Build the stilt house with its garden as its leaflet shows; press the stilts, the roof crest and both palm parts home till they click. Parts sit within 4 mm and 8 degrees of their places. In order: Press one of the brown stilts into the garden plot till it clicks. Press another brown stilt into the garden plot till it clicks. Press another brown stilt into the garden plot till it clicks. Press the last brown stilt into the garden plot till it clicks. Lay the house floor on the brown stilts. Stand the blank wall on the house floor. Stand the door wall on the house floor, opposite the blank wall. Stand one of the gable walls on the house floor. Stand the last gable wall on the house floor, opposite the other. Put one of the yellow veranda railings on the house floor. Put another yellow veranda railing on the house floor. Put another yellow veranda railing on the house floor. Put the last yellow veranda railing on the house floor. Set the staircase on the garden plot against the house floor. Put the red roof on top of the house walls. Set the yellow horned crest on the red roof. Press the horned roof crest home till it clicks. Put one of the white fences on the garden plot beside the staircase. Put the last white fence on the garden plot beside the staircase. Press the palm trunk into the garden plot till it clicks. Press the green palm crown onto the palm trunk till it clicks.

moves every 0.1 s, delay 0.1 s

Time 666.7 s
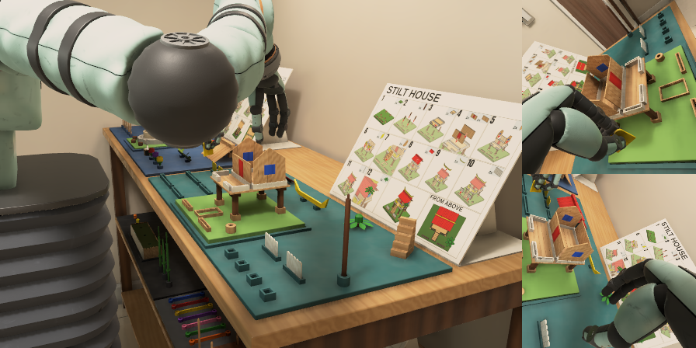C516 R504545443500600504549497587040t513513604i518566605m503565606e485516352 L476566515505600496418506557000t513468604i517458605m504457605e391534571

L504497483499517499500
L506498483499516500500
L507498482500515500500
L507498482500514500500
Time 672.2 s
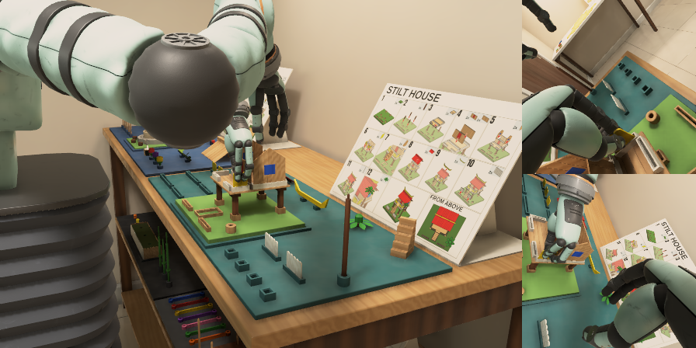C516 R504545443500600504549497587040t513513604i518566605m503565606e485516352 L494573475502600494457506590000t512467604i517457606m504456605e427539546

L499501501
L499501501
hold
hold
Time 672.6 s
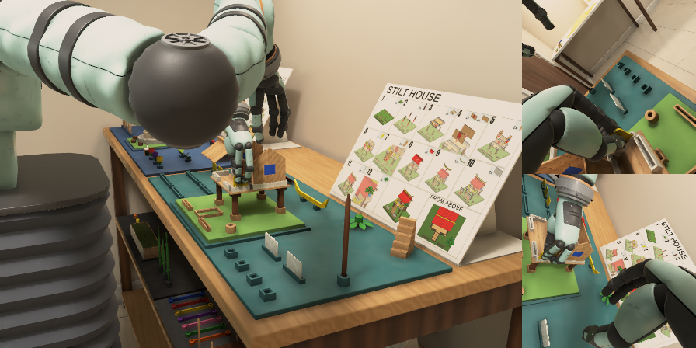C516 R504545443500600504549497587040t513513604i518566605m503565606e485516352 L494574475502600494457506590000t512467604i517457606m504456605e427539546

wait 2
Lt501493498i500503499
Lt500498500i500501500m500501500
Lt500501500i500499500m500499500
Lt500501500m500498500
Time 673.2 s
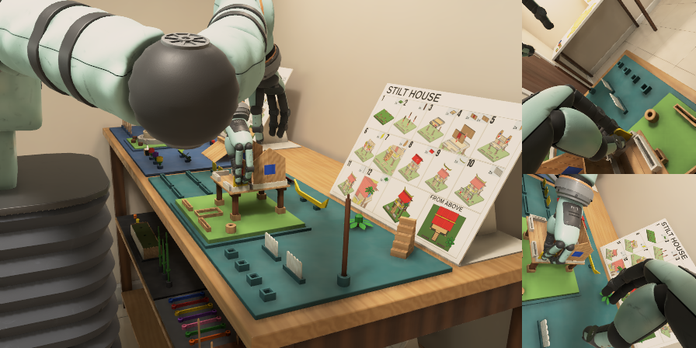C516 R504545443500600504549497587040t513513604i518566605m503565606e485516352 L494574475502600494456506590000t512468604i517457606m504456605e427539546

Lt500502500i500498501m500498500
L498499500t500502500i499497501m500497500
Lt500505500i499493500m500494500
Lt500507500i500488500m500492500
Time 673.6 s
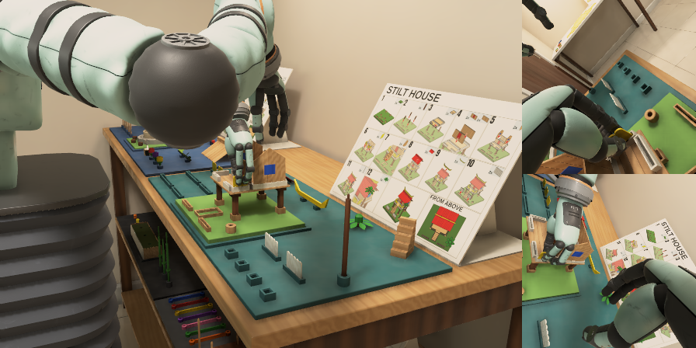C516 R504545443500600504549497587040t513513604i518566605m503565606e485516352 L494574475502600494456506590005t512471605i517454607m504453605e427539546

Lt501505500i501491499
Li501496499
hold
Lm500499500
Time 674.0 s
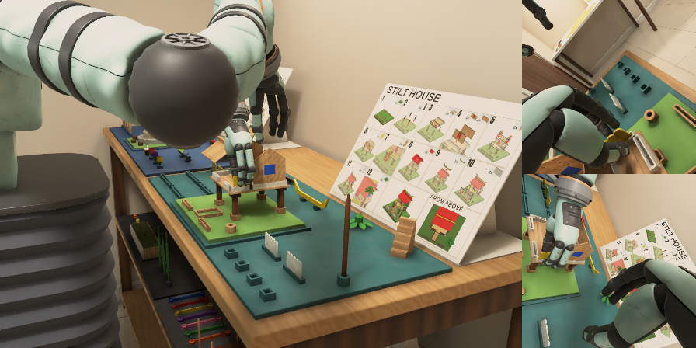C516 R504545443500600504549497587040t513513604i518566605m503565606e485516352 L494574475502600494456506590018t513476604i517446605m504446605e427539546

hold
L499496500
L499493500
L498490500
L498488500
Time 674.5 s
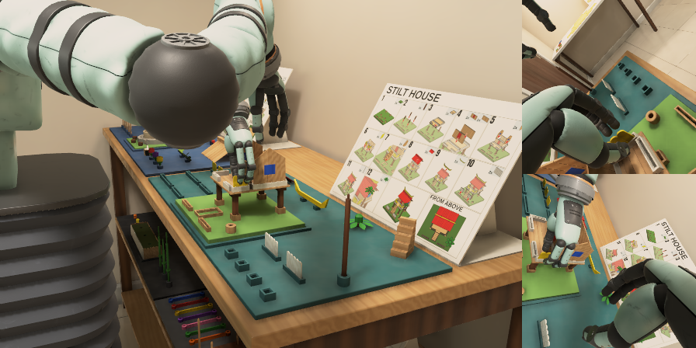C516 R504545443500600504549497587040t513513604i518566605m503565606e485516352 L494573475502600494456506590018t513476604i517446605m504445605e427539546

L498487501
L497487501
L496489503
L496491505
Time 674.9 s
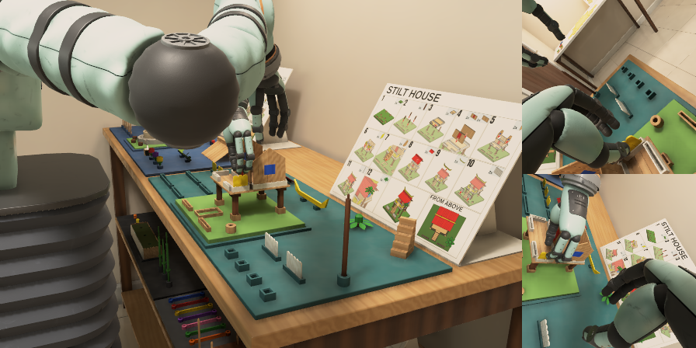C516 R504545443500600504549497587040t513513604i518566605m503565606e485516352 L493567476502600494456506590018t513476604i517446605m504445605e428535548

L494494508
L493497511
L492498514
L491498516
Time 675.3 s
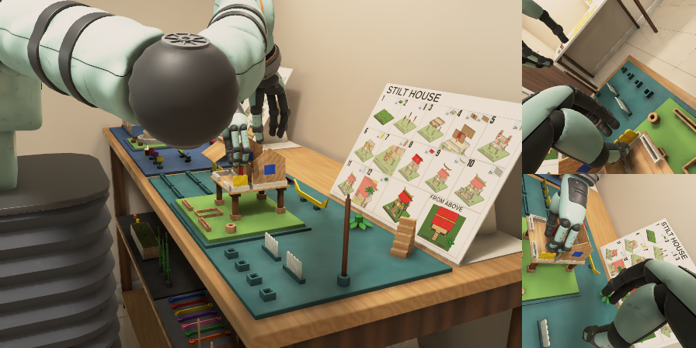C516 R504545443500600504549497587040t513513604i518566605m503565606e485516352 L491566480502600494456506590018t513476604i517446605m504445605e425535552

L490499519
L489499521
L488499522
L487499523
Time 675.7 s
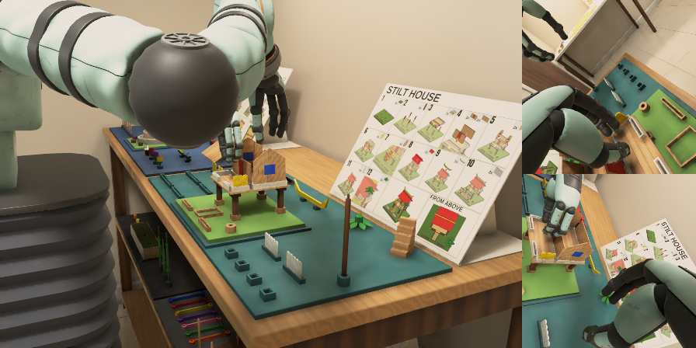C516 R504545443500600504549497587040t513513604i518566605m503565606e485516352 L487566488502600494456507590018t513476604i517446605m504445605e420534557

L487499524500498500500e481501513
L487499524500496501500
L487499524500494501500
L487499524500492500500
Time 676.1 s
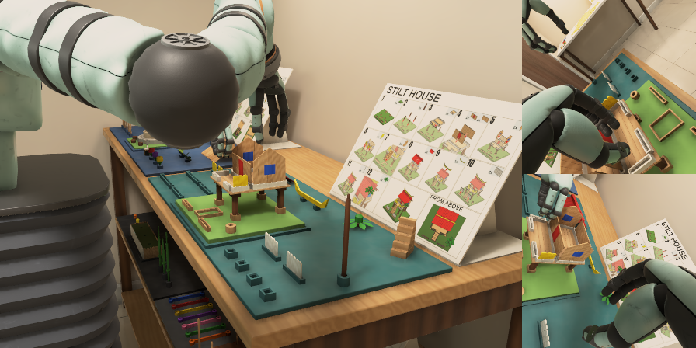C516 R504545443500600504549497587040t513513604i518566605m503565606e485516352 L482566498502600494453506588018t513476604i517446605m504445605e412534563

L487499524500491500500
L488499523500490500500i500499500
L490499523500488500500
L492500523500486500500
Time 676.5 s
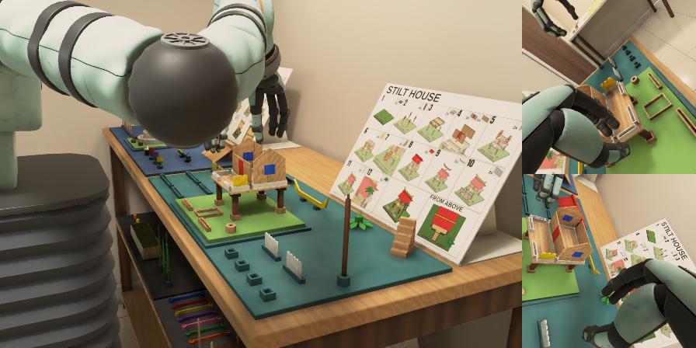C516 R504545443500600504549497587040t513513604i518566605m503565606e485516352 L477566509503600494440507580018t513476604i517445605m504445605e401532569

L495502522500485501500
L497503522501485501500e484501503
L500504523501484500500
L502505523500483500500
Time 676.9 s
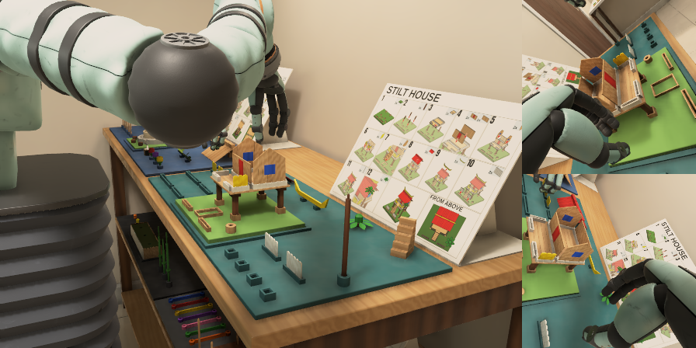C516 R504545443500600504549497587040t513513604i518566605m503565606e485516352 L476568520504600495423506564019t513476604i517445605m504445605e392532572

L505506523500482500500
L506507523501482500500t500501500m500499500
L506507523501482500500
L506507522501482500500
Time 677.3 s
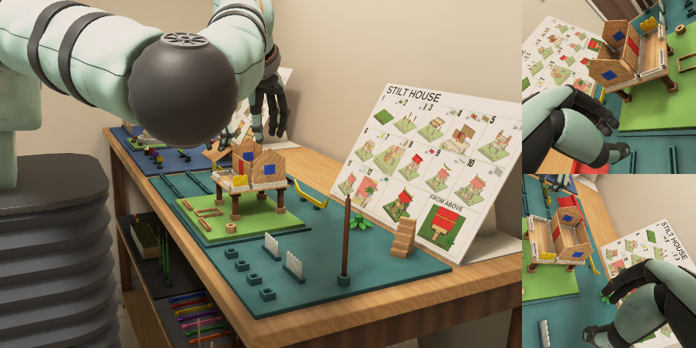C516 R504545443500600504549497587040t513513604i518566605m503565606e485516352 L479571532504600496409505541019t513477604i517445605m504445605e387532572

L506506522501482500500
L506505520501482499500
L505506518501482499500
L504508516501482500500
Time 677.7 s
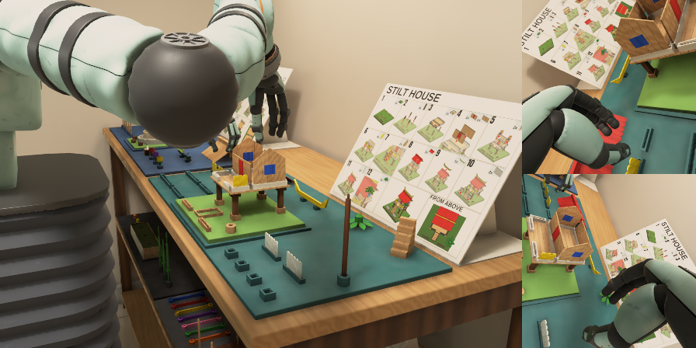C516 R504545443500600504549497587040t513513604i518566605m503565606e485516352 L482575543505600498401505511020t513477604i517445605m504444605e385535571

L503509514501483500500
L503510511501484500500
L502513509501484500500
L501515507500485500500
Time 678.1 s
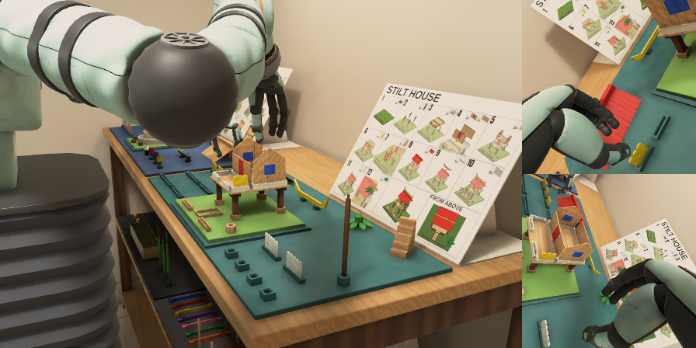C516 R504545443500600504549497587040t513513604i518566605m503565606e485516352 L483579548505600500401505488020t513477604i517445605m504444605e385538570

L501514504500487500500
L500514501501488500500
L499514500501489500500
L499512499501491499500
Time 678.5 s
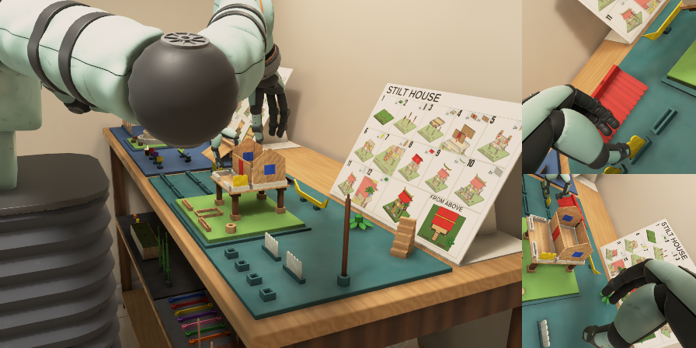C516 R504545443500600504549497587040t513513604i518566605m503565606e485516352 L483586551504600501405505469020t513477604i517445605m504444605e386544565

L499510499501493499500
L499508500500495500500
L499507500500497500500
L499505500500498500500
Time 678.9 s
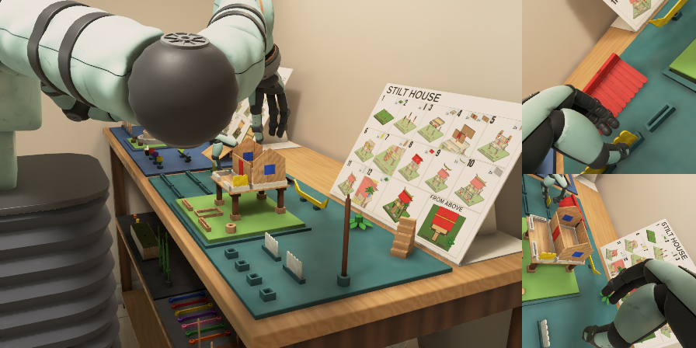C516 R504545443500600504549497587040t513513604i518566605m503565606e485516352 L483591551505600502409505460020t513477604i517445605m504444605e387549562

L499504499
L499502500
L499500500
hold
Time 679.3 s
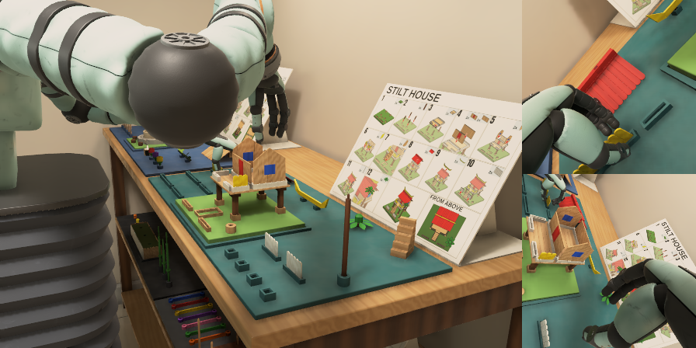C516 R504545443500600504549497587040t513513604i518566605m503565606e485516352 L483593551505600502409505459020t513477604i517445605m504444605e386550561

hold
L499499500t500498500i500501500m500501500
Lt500494498i500504499m500502499
Lt500496500i500504500m500504500
Lt500497500i500502500m500501500
Lt500495499i500503499m500501500
Lt500501500i501500500
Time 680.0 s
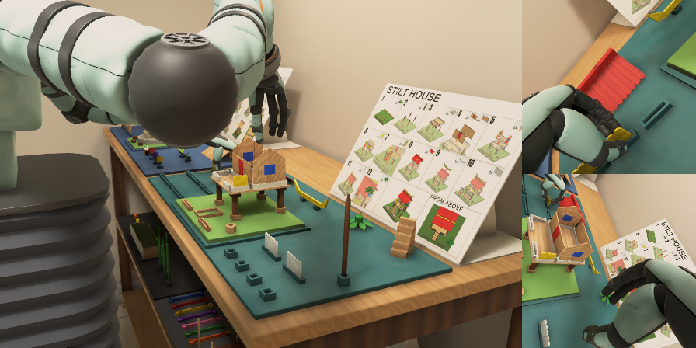C516 R504545443500600504549497587040t513513604i518566605m503565606e485516352 L483593551505600502409505459012t513472604i517448605m504447605e386550561

Lt500498500i500502500m500502500
Lt500501501i500499501
Lt500498501i500503501m500504501
Lt500497500i500504500m500504500
Lt500496500i500506500m500505500
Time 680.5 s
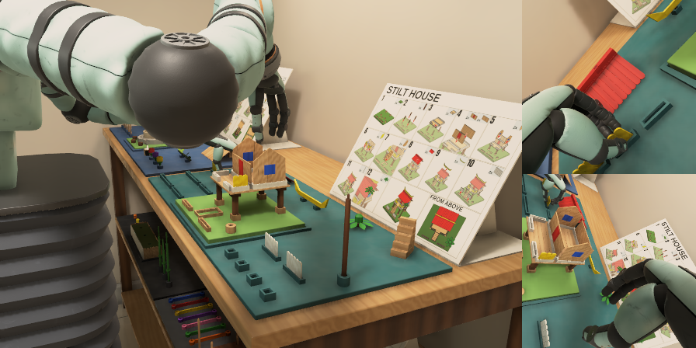C516 R504545443500600504549497587040t513513604i518566605m503565606e485516352 L483593551505600502409505459009t513471604i518449606m504449605e386550561

Lt500495500i500506500m500506500
Li500505500
Li500504499m500504500
Lt500496498i500504498m500501499
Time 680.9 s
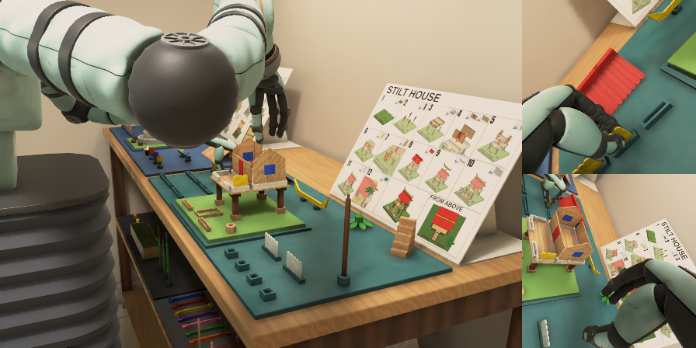C516 R504545443500600504549497587040t513513604i518566605m503565606e485516352 L483593551505600502409505459000t513467605i518455606m504455606e386550561

Lt501491496i499506497m500501498
hold
Lm500503499
Li500506498
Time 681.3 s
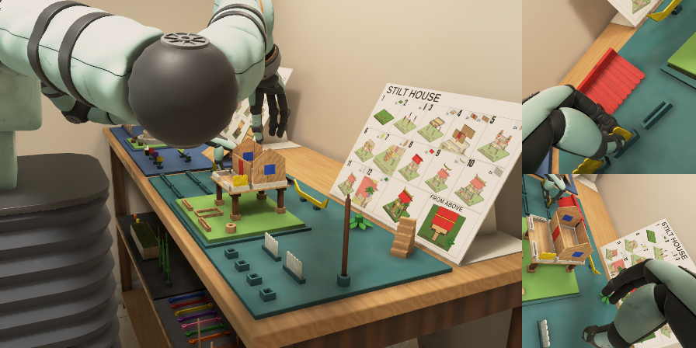C516 R504545443500600504549497587040t513513604i518566605m503565606e485516352 L483593551505600502409505459000t513466604i517456605m504455605e386550561

L499497499t501492498
L499495499
L500493500
L500491500
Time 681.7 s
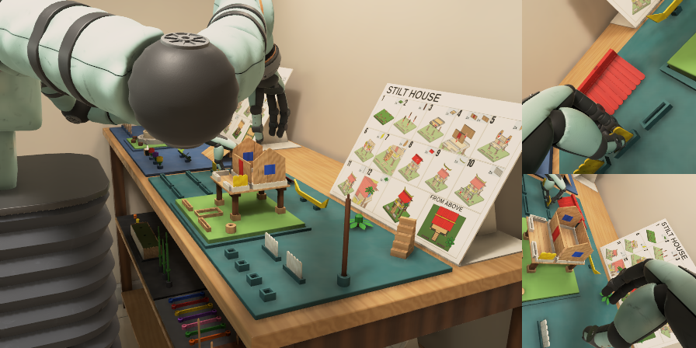C516 R504545443500600504549497587040t513513604i518566605m503565606e485516352 L483593551505600502409505459000t513467604i518456606m504456605e386550561

L499489499
L499487499500502500500
L499485499500504500500
L499485498500505500500
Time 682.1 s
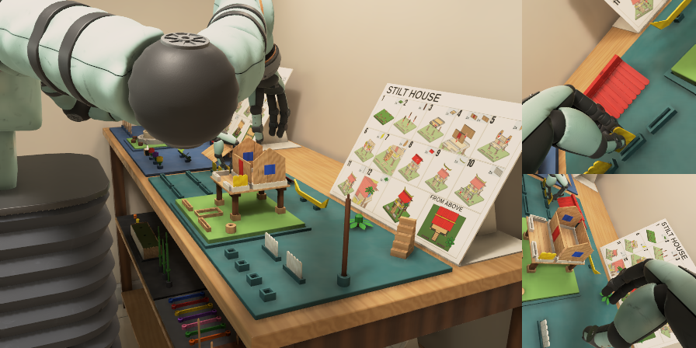C516 R504545443500600504549497587040t513513604i518566605m503565606e485516352 L483589551505600502409505460000t513467604i518456606m504456606e387549562

L498486498500507500500
L497486496500509500500
L497487493500510500500
L497489492500511500500
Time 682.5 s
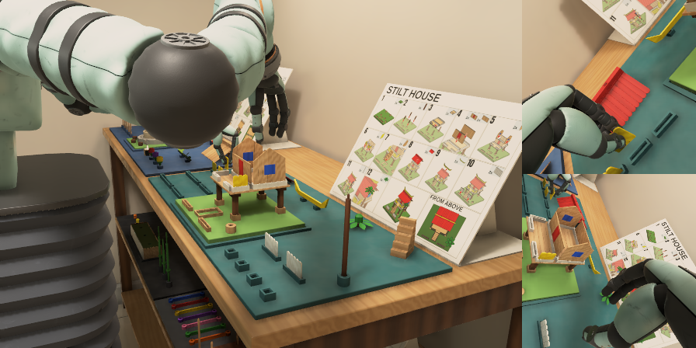C516 R504545443500600504549497587040t513513604i518566605m503565606e485516352 L483583549505600502405505470000t513467604i518456606m504456606e386545565

L496490490499513500500
L494491488499514500500
L493492487500515500500
L494491485500516499500
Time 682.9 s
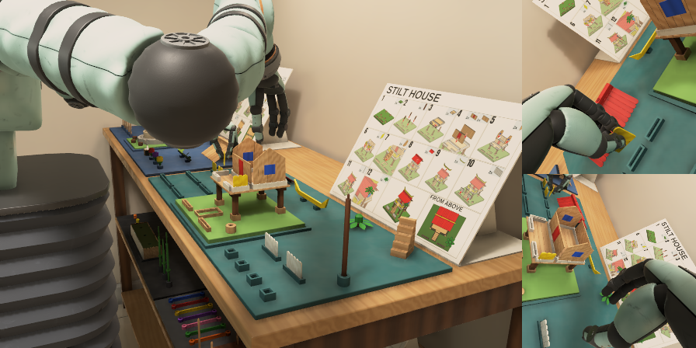C516 R504545443500600504549497587040t513513604i518566605m503565606e485516352 L482579545505600501401505488000t513467604i518456606m504456606e385541568

L494491485499517499500
L494491485499517500500
L494491485499518500500
L494491485499518500500
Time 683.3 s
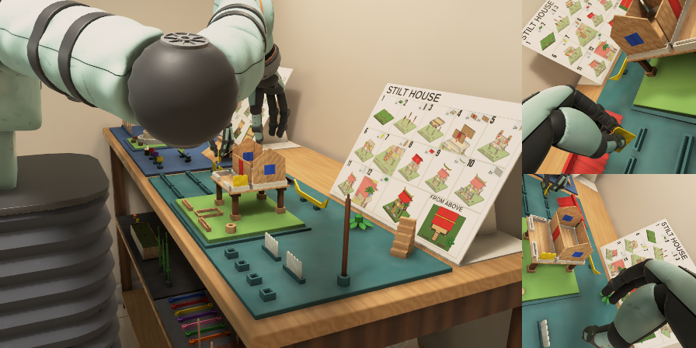C516 R504545443500600504549497587040t513513604i518566605m503565606e485516352 L480576538506600499401506514000t513467604i518456606m504456606e384537570

L494491485500518500500
L494491485500518500500
L494491485499518500500
L495490485499518500500
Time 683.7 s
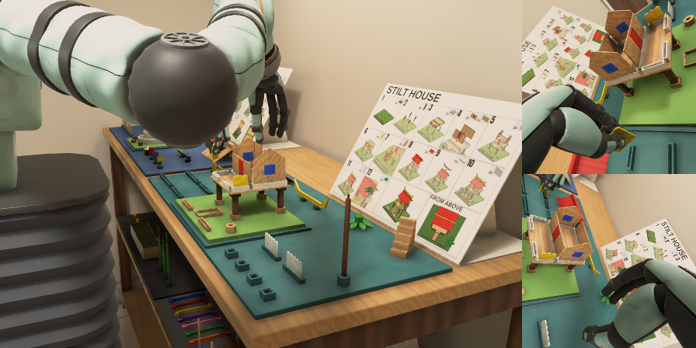C516 R504545443500600504549497587040t513513604i518566605m503565606e485516352 L477572529506600497410506544000t513467604i518456606m504456606e386532573

L495491485500518500500
L496492485500517500500
L497493484499517500500
L499494484499516500500
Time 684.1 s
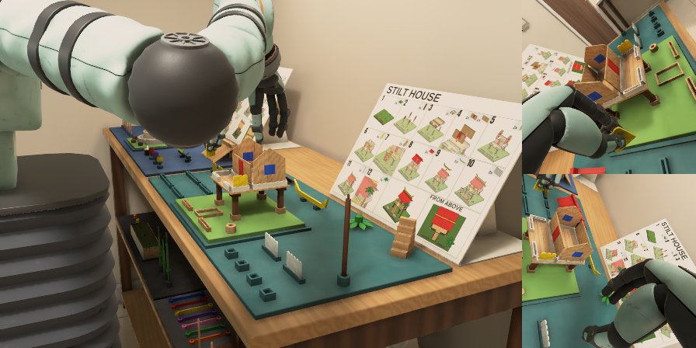C516 R504545443500600504549497587040t513513604i518566605m503565606e485516352 L475569522505600496425507566000t513467604i518456606m504456606e390530573

L501495484500515500500e516504495
L502496484500514500500
L503496484500512500500
L504497485500511500500
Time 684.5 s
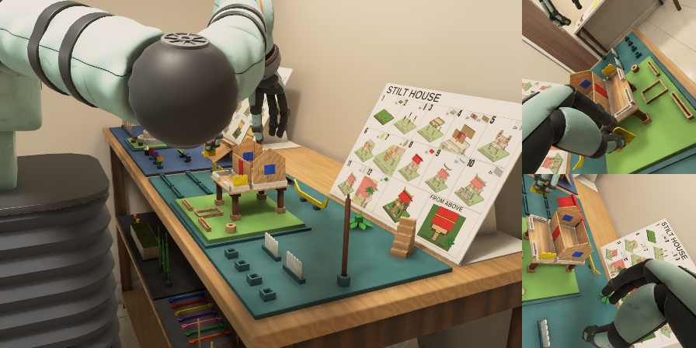C516 R504545443500600504549497587040t513513604i518566605m503565606e485516352 L476567515504600494440507580000t513467604i518456606m504456606e395531571

L505498486499510500500
L505499486499509500500
L505499487500507500500
L505499489500505500500
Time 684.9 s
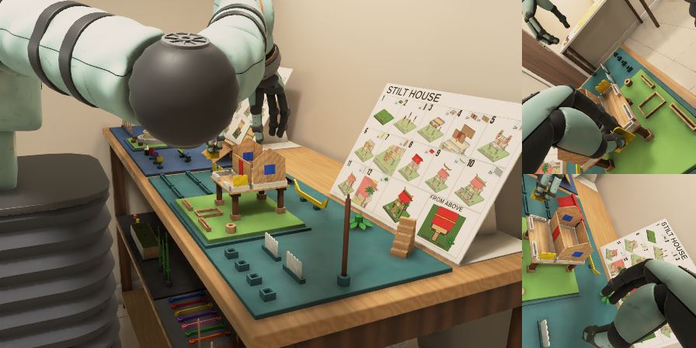C516 R504545443500600504549497587040t513513604i518566605m503565606e485516352 L478567508503600493453507588000t513467604i518456606m504456606e403532569

L505498490
L504499491
L503499492
L502500493500500499500
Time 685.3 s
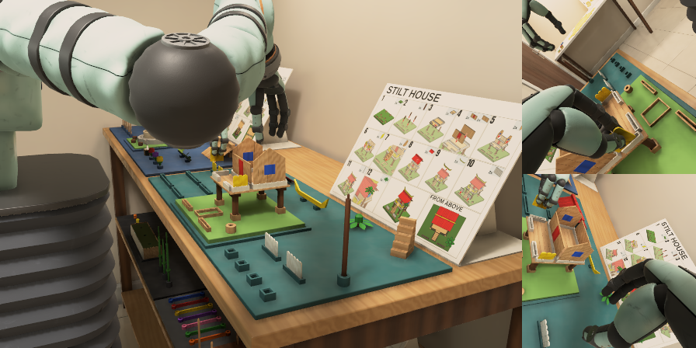C516 R504545443500600504549497587040t513513604i518566605m503565606e485516352 L481567503502600493457507590000t513467604i518456606m504456606e408533566

L501502495
L501504497
L500504498
L500504499
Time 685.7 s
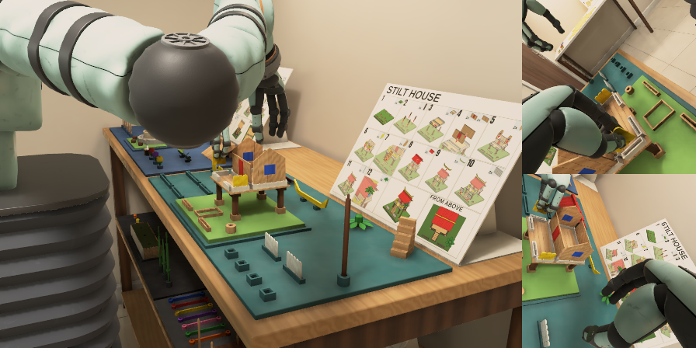C516 R504545443500600504549497587040t513513604i518566605m503565606e485516352 L482568501503600493457507590000t513467604i518456606m504456606e409534565

L500503500
L499502500
L499501500
hold
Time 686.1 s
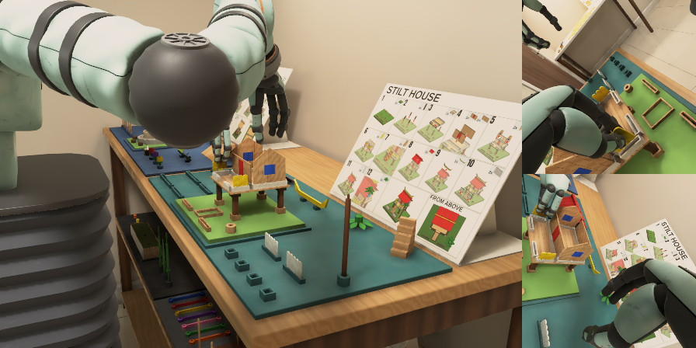C516 R504545443500600504549497587040t513513604i518566605m503565606e485516352 L482571501503600493457508590000t513467604i518456606m504456606e409535564

hold
hold
L498499500501501498500
L498499500501501497500
L499501500t501491497m500504498
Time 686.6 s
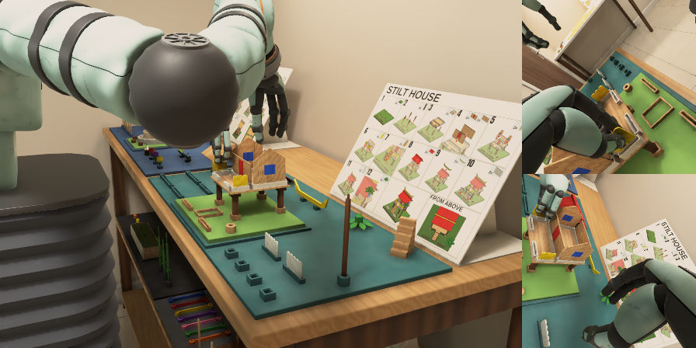C516 R504545443500600504549497587040t513513604i518566605m503565606e485516352 L482571501504600494458508590000t513467604i518456606m504456606e409535564

L499502500500500499500
L499502500
L499501500
L499500500
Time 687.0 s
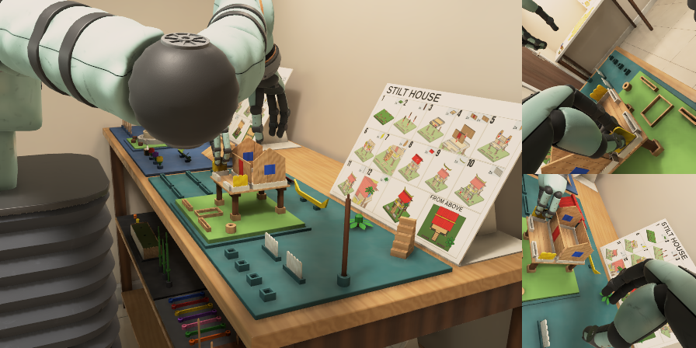C516 R504545443500600504549497587040t513513604i518566605m503565606e485516352 L482572501506600494458508591000t513467604i518456606m503456605e408536564

hold
hold
L499499500499500500500
L499499500499500501500
L499500500
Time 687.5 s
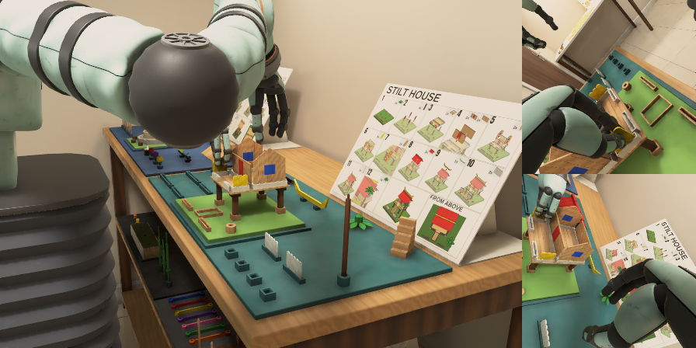C516 R504545443500600504549497587040t513513604i518566605m503565606e485516352 L482572501506600493458509590000t513467604i518456606m503456605e408536564

L499501500
L499502500
L499501500
L499501500
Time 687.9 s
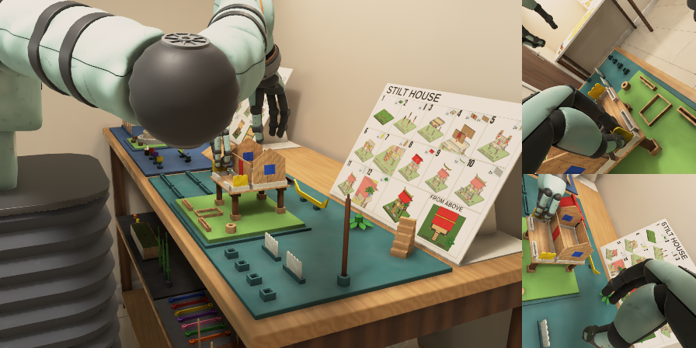C516 R504545443500600504549497587040t513513604i518566605m503565606e485516352 L482573501505600493458509591000t513467604i518456606m503456605e408537563

hold
hold
L499499500
hold
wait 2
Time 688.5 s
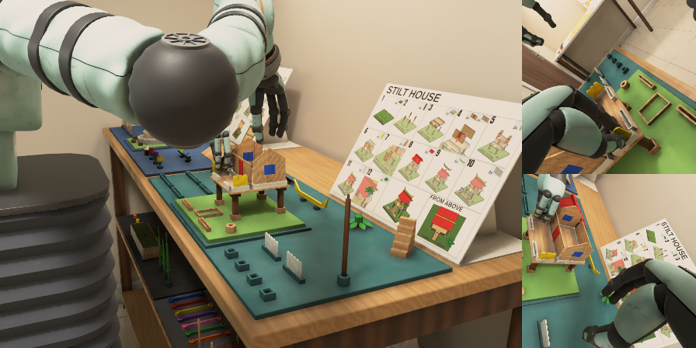C516 R504545443500600504549497587040t513513604i518566605m503565606e485516352 L482574501505600493458509590000t513467604i518456606m503456605e408537563

L499499500t501493498i499504499m500503499
Lt500498499i500501499m500501499
Lt500501500i500500499m500499500
Lt500501500i500499500
Lt500502500i500498500m500498500
